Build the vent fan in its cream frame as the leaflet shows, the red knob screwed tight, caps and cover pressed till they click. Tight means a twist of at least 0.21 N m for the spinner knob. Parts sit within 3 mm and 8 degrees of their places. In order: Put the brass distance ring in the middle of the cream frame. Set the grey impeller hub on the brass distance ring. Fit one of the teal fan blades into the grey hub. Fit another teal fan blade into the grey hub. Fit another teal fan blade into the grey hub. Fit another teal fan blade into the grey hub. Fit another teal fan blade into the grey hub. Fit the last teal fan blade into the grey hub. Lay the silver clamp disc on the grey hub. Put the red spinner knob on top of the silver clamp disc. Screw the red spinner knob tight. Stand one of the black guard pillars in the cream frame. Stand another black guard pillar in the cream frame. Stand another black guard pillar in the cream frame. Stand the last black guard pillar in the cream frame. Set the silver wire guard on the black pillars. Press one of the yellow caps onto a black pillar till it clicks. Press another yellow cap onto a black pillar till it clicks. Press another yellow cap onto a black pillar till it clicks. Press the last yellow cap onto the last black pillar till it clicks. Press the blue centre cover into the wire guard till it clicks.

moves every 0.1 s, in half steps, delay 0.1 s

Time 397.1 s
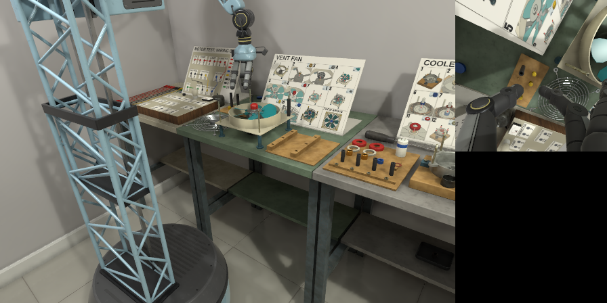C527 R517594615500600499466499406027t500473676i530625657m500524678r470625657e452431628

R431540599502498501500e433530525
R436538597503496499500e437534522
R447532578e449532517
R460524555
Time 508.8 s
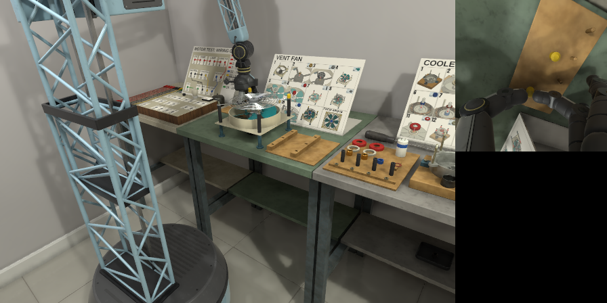C527 R516625610500600500540500592007t500482658i530605671m500513659r470605671e482445615

R470442456500494500500i500492504e535426458
R467450449499494502500e538434453
R466460451499494502500e506452481
R466462451499494502500e470466513
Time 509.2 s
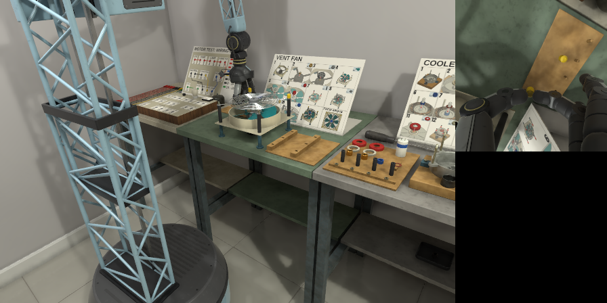C527 R511614603500600500536500593007t500482658i530596676m500513660r470599675e489431606

R456452439500492500500e435468539
R451440424500490500500
R449436412500490500500
R452438406499488502500
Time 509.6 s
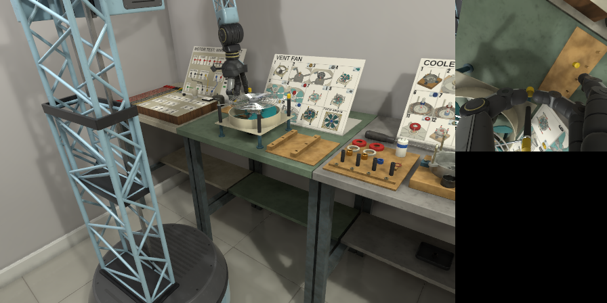C527 R502604591500600501531499595007t500482658i530595676m500513660r470599675e478424612

R454446398497486501500e458484518
R458452394497484501500e472494514
R463454390497484501500e479506513
R468458393499484502500e468530528
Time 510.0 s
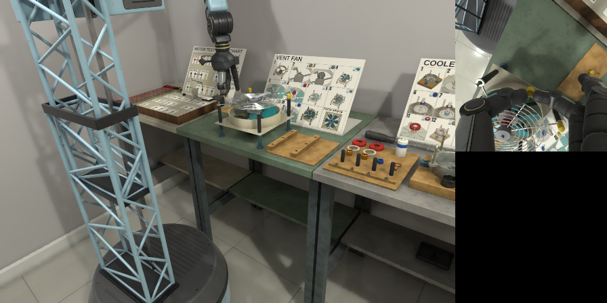C527 R493592571500600501522499598007t500482658i530595676m500513660r470599675e468420617

R473470409499486502500e464552535
R476486429499490502500e461570540
R484506454497494501500e460580539
R493522475e459584537
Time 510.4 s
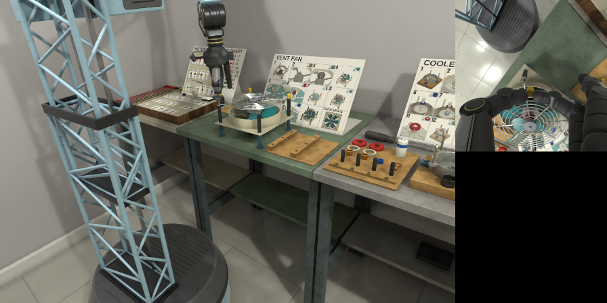C527 R487586553500600501512499599007t500482658i530595676m500513660r470599675e461429623

R498522492e470558525
Re488526509
hold
hold
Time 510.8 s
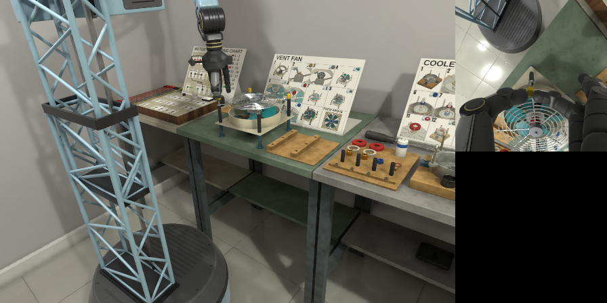C527 R487589550500600500511500599007t500482658i530595676m500513660r470599675e455440628

R497508505
R495512509t500506497i500501500m500490495r500500499
R497512505t500507496m500489494
R501510503i500499500r500499500
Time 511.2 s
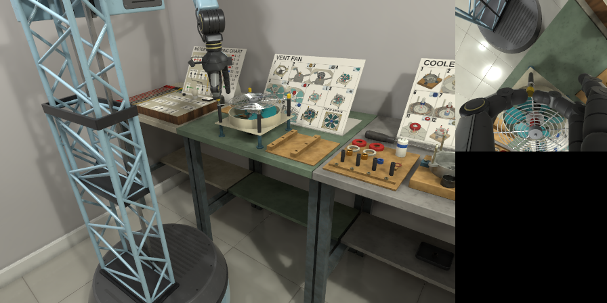C527 R486590550500600500511500599007t500482658i530595676m500513660r470599675e455441628

R502510501t500508496m500488494r500496502
R500512500
R500512500
R500516500
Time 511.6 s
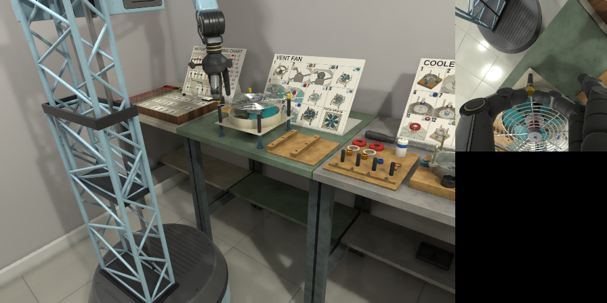C527 R486592550500600500511500599007t500482657i530594676m500513660r470596676e455443629

R500514500
R500512500
R499512502e494520503
R499514502e483528509
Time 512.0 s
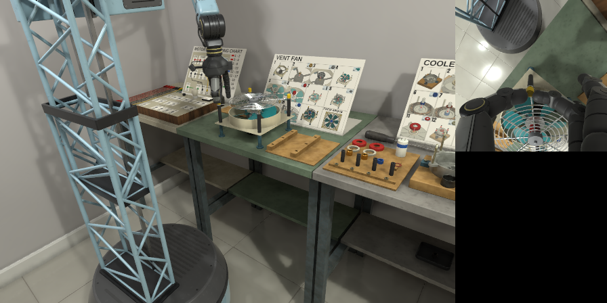C527 R486594550500600500511500599007t500482658i530594676m500513660r470595676e455446629

hold
hold
hold
R499506502t500504499m500494498
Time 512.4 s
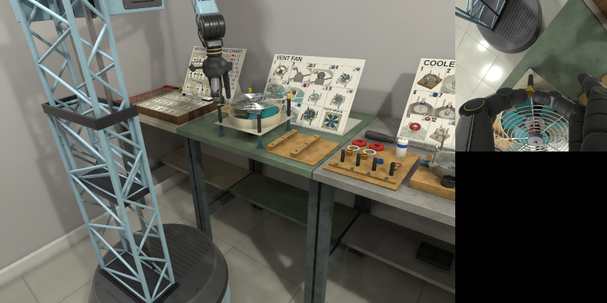C527 R486594550500600499511501599007t500482657i530594676m500513659r470595676e453448630

R499500502t500500501m500499500
Rt500499500m500501500
hold
Rt500498500m500502500
Rt500498500m500502500
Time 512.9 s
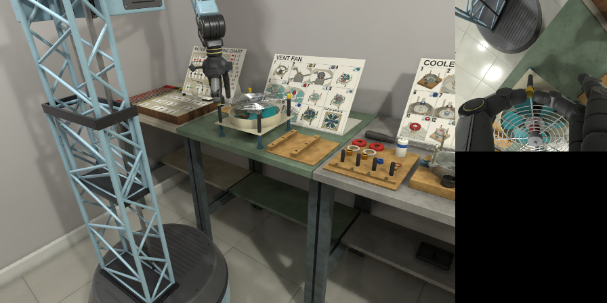C527 R486594551500600500511500599009t500481657i530594676m500513659r470595676e453448630

Rt500494500i500502499m500506500r500502499
R500496500t500493501i500515492m500507501r500515492
R500482500t500496501i500520489m500506501r500522487
R502468505500502500500t500499500i500517490r500522486
R507468525500510500500t500501500i500514490m500502500r500514490
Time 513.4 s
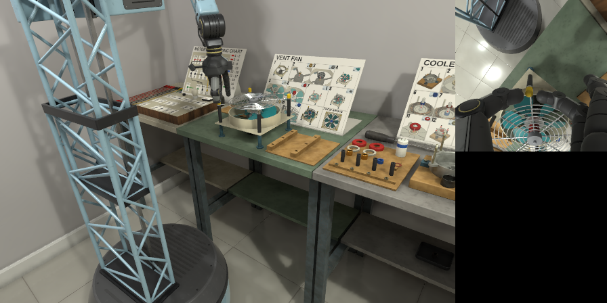C527 R486593551500600500511500599021t500475658i530607670m500520660r470608670e453446630

R511480550500518500500i500511491r500508493
R517498580500530500500i500508493r500505496
R521514601500540500500i500505496r500503497
R526530609500544500500r500505496
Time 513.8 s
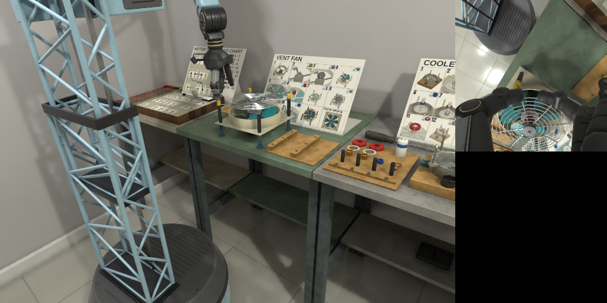C527 R488589560500600500523500597023t500475658i530622659m500522660r470621661e451434628

R527544607500544500500e525470484
R526552604500544500500r500503497e538488482
R525556603500542500500r500501499e544498483
R526554601501542498500e550506480
